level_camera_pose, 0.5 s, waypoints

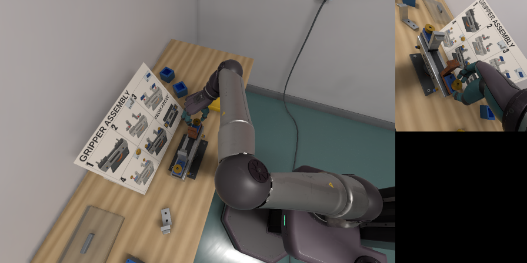R -4 623 363, 0 100 0, -96 0 -29, 34, tips 17 22 124, 24 72 126, 7 68 124, -10 41 57, -22 41 52. Camera 764, 0 89 45, 100 0 0
R499656341500600500404500471034t500500500i500500500m500500500r500500500l500500500

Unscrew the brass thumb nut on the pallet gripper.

R499656341500600500404500472063t498486500i500514500m500517501r500499508l500498507
